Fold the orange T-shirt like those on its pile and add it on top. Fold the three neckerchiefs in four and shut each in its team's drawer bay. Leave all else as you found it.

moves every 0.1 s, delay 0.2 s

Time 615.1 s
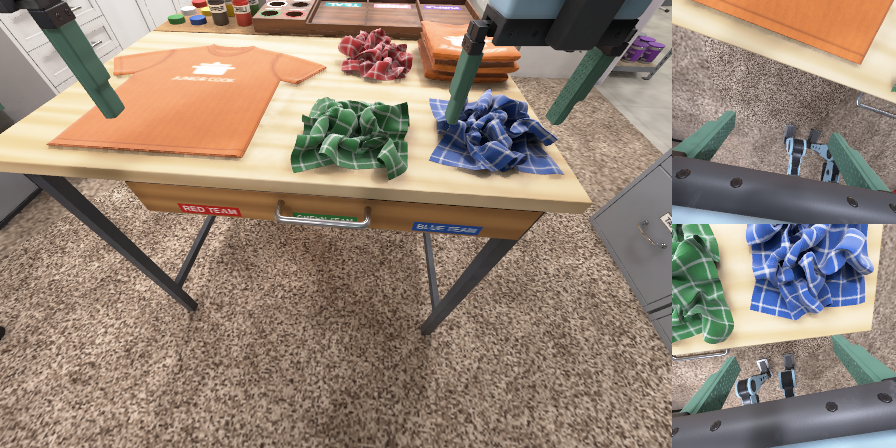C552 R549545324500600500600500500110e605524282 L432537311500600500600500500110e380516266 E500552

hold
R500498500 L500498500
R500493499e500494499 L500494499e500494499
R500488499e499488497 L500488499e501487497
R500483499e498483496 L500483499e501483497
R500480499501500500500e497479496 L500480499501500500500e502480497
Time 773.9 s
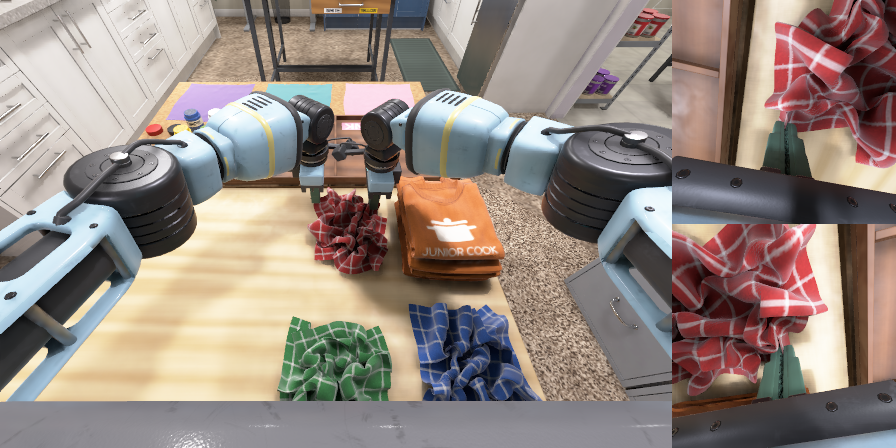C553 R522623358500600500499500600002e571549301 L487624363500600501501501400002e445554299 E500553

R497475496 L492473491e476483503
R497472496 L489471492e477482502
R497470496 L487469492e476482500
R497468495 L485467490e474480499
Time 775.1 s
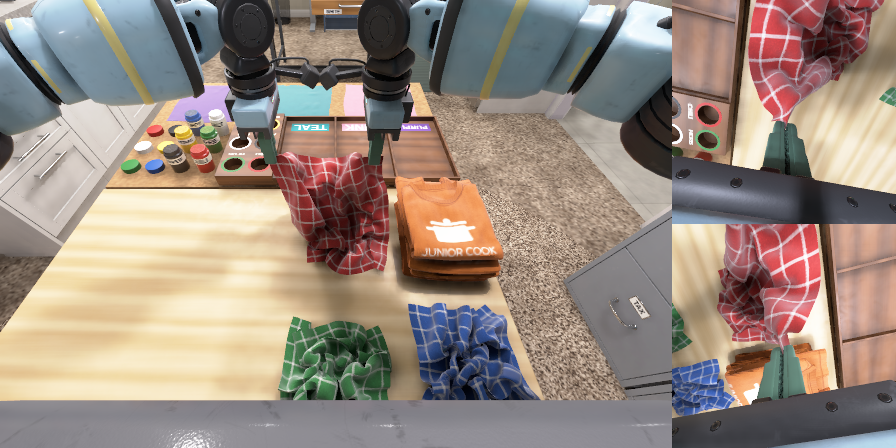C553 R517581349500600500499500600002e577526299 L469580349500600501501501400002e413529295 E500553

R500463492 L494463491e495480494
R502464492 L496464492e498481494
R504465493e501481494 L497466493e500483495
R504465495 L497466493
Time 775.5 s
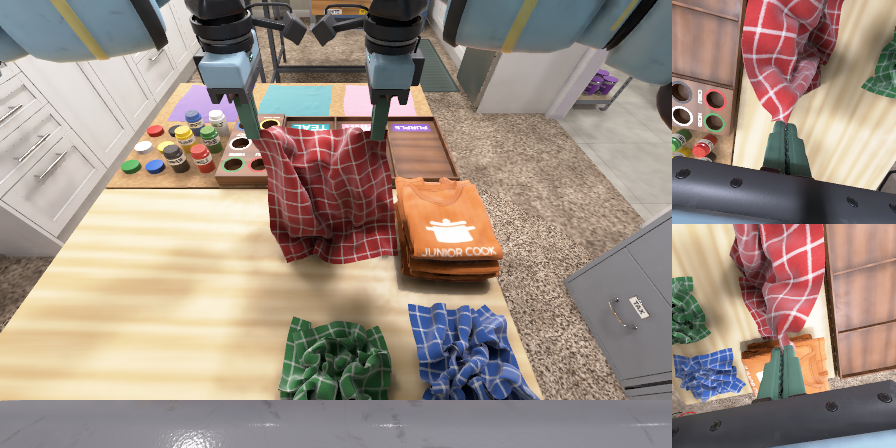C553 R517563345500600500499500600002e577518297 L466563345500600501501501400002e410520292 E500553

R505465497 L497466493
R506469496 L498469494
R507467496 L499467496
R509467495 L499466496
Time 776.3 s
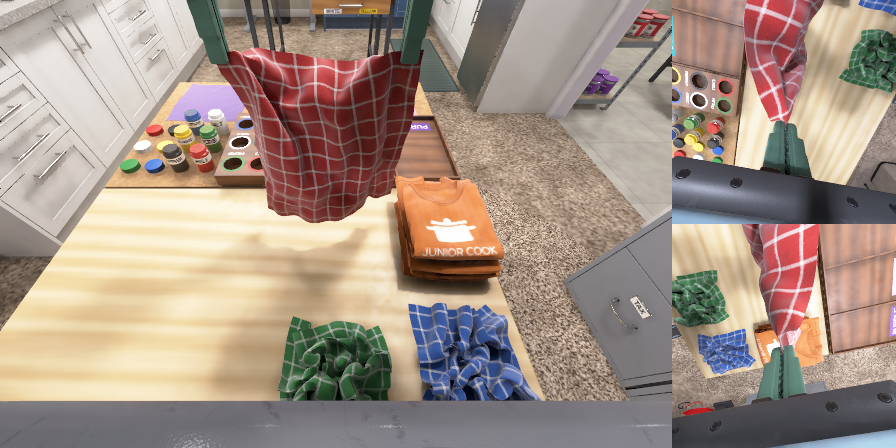C553 R523535341499600500499500600002e577505292 L464535340500600500501500400002e413507288 E500553

R502495499 L500495500
hold
hold
hold
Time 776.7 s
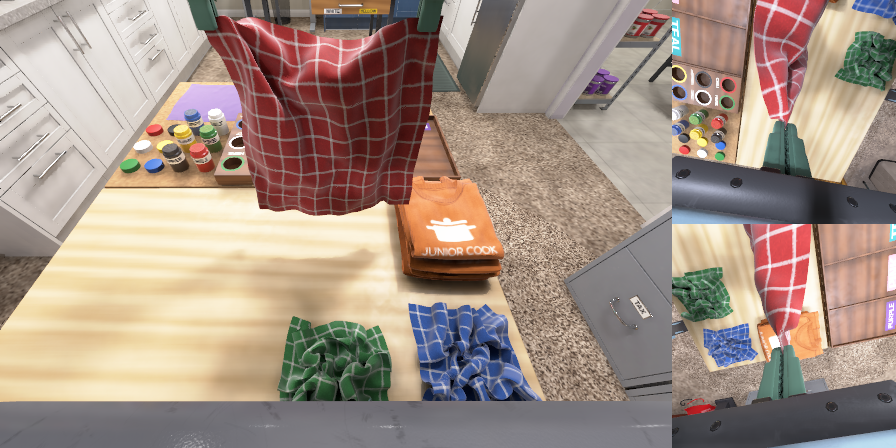C553 R525528340500600500499500600002e577501290 L464528340500600500501500400002e416502286 E500553

hold
R500500500
hold
R500500499
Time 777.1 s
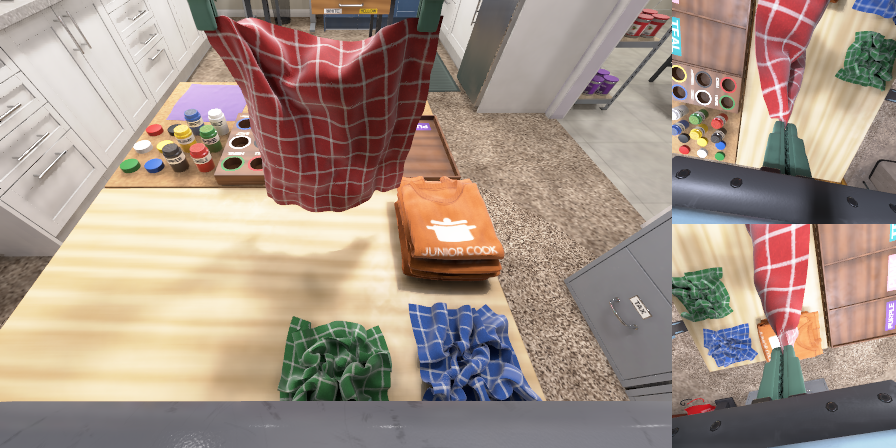C553 R525528340500600500499500600002e577501290 L464528340500600500501500400002e416502286 E500553

hold
hold
hold
hold
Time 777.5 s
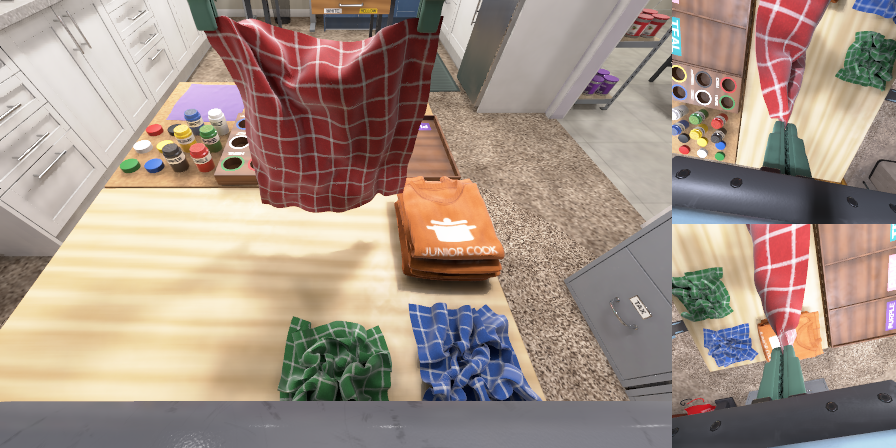C553 R525528340500600500499500600002e577501290 L464528340500600500501500400002e416502286 E500553

B499501500
B497504500
B496508500
B494512500
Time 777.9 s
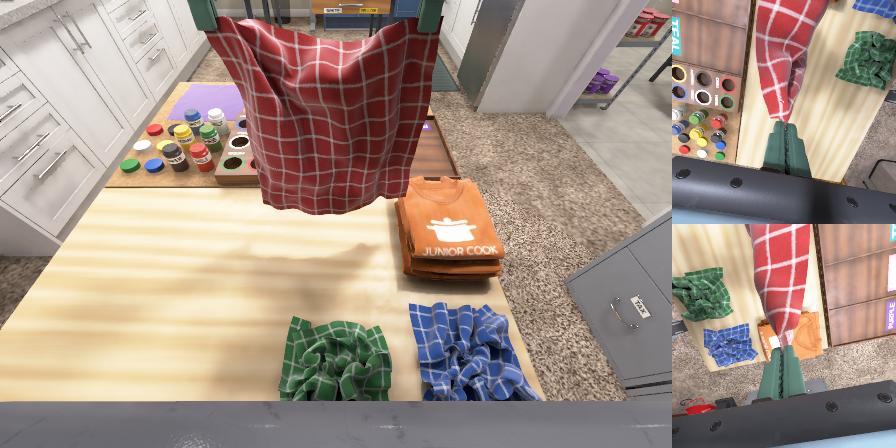C553 R525529340500600500499500600002e577501289 L464528340500600500501500400002e416502286 E500553

B493515500
B491518500
B489521500
B488524500
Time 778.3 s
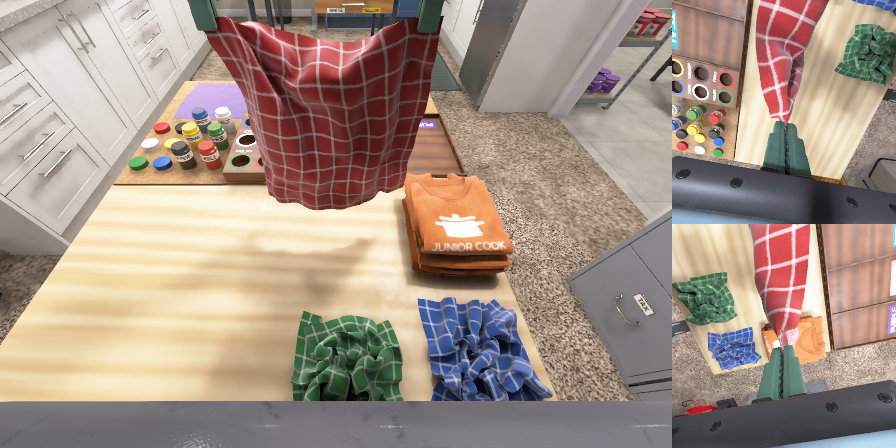C553 R525528340500600500499500600002e577501289 L464528340500600500501500400002e416502286 E500553

B487526500
B485528500
B484531500
B483533499
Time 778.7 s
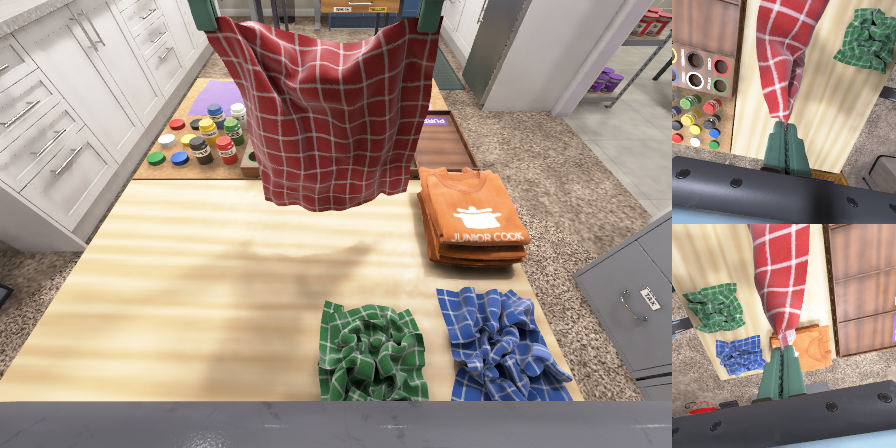C553 R525529340500600500499500600002e577501289 L464528340500600500501500400002e416502286 E500553

B483534499
B482536500
B481537500
B481538500
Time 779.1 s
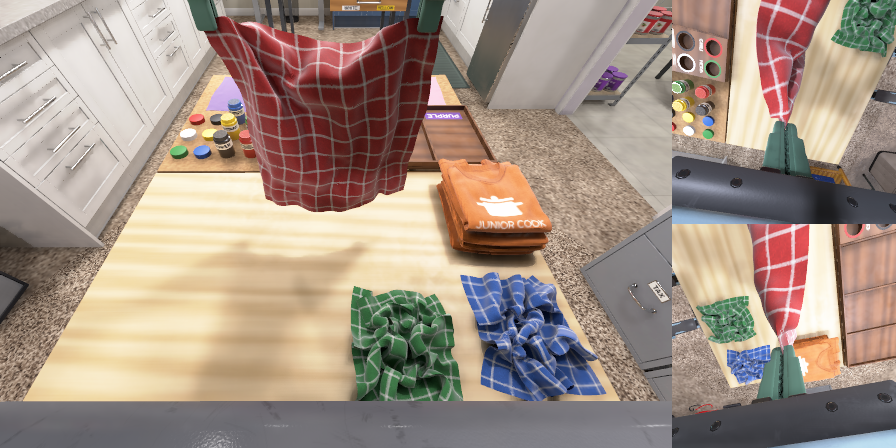C553 R525528340500600500499500600002e577501290 L464528340500600500501500400002e416502286 E500553

B481538500
B480539500
B480539500
B481538500
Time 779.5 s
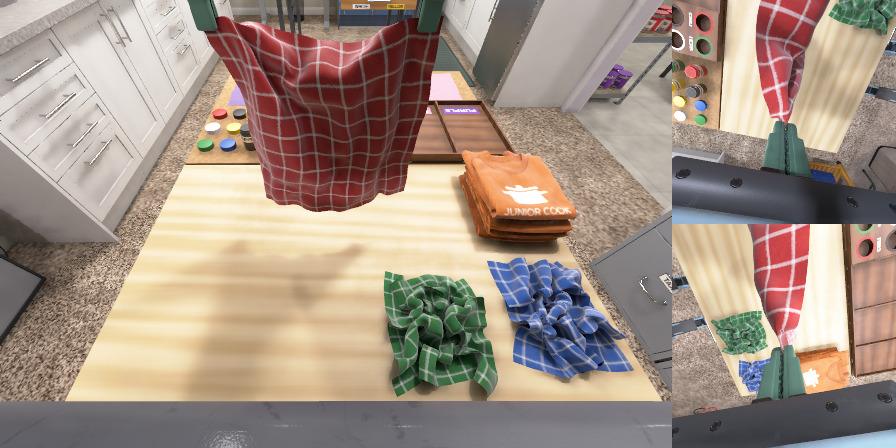C553 R525528340500600500499500600002e577501290 L464528340500600500501500400002e416502286 E500553

B481537499
R501500501 B482536499
B482535500
B483533500
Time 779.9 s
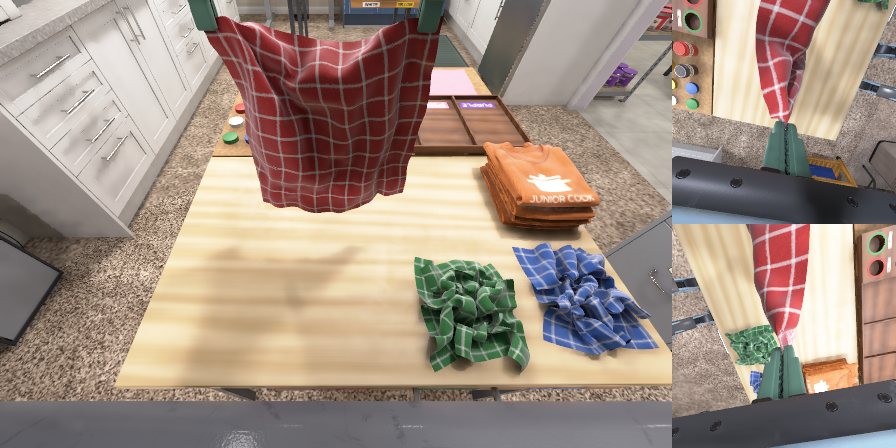C553 R525528340500600500499500600002e577501290 L464528340500600500501500400002e416502287 E500553

B484531500
B485529500
L501500501 B486527500
B488525500
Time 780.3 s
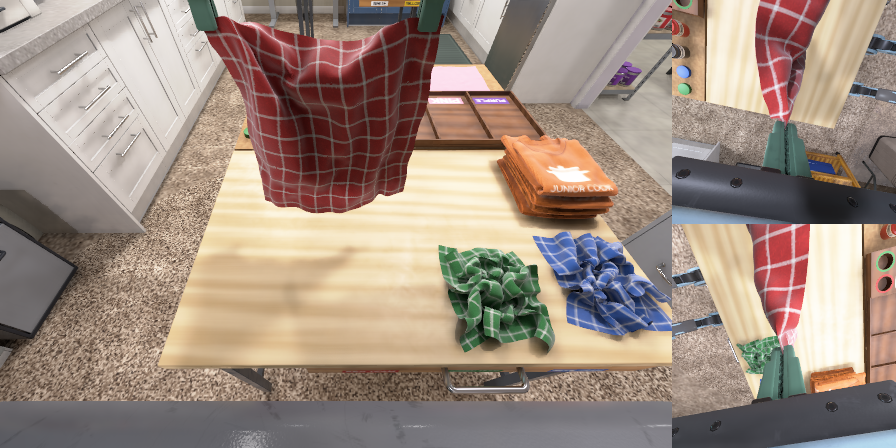C553 R525528340500600500499500600002e577501290 L464528340500600500501500400002e416502287 E500553

B489522500
B490519500
B492516500
B494513500
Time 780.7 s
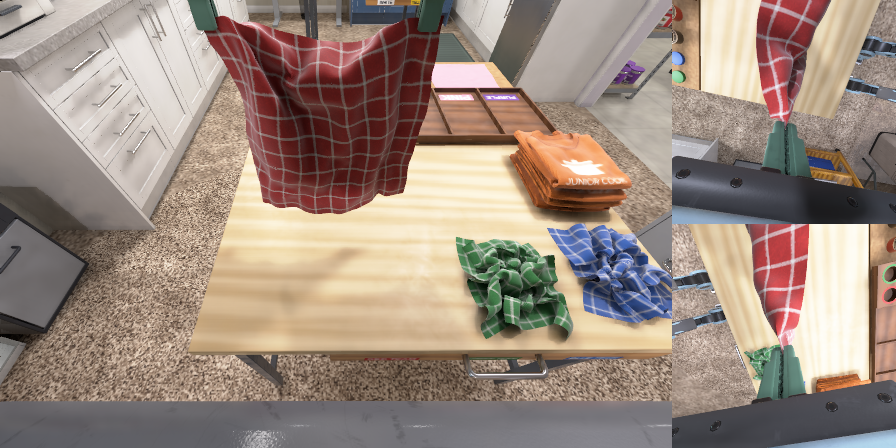C553 R525528340500600500499500600002e578501290 L464528340500600500501500400002e416502286 E500553

B495509500
B497506500
hold
hold
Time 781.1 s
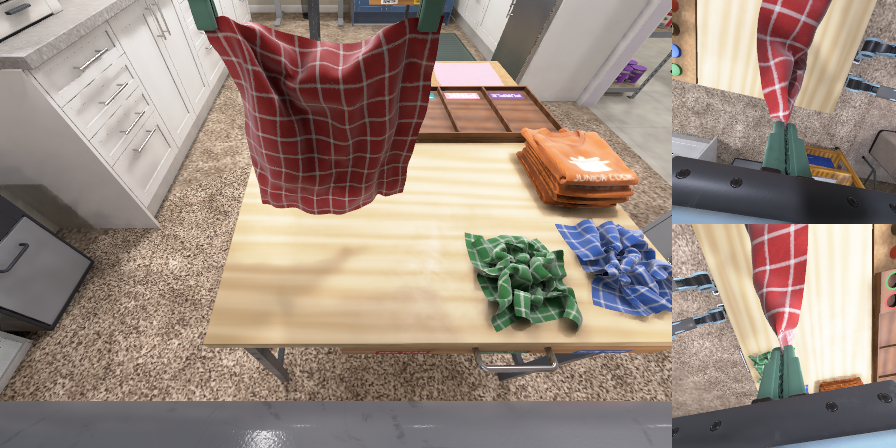C553 R525528340500600500499500600002e578501290 L464528340500600500501500400002e416502287 E500553

hold
R501506512 L496506513
R501512524 L491512524
R502515527 L491517526
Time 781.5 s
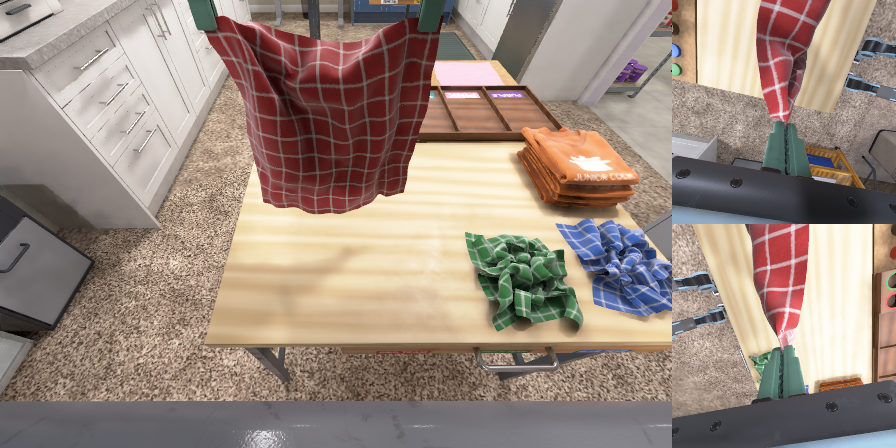C553 R525529342499600500499500600002e576502291 L464529342500600500501500400002e417502287 E500553

R503515523 L492518522
R503515517 L494517516
R502516513 L494517513
R502517511 L494517511
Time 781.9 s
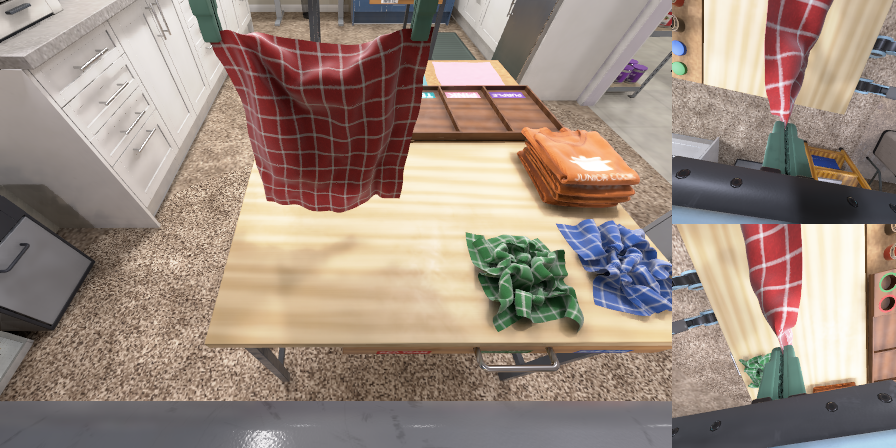C553 R526536351500600499499501600002e570506293 L460537351500600500501500400002e420507290 E500553

R502519509 L494518508
R502519507 L495518506
R501519504e504506502 L495518504e494506501
R501519502 L496518501e492505500
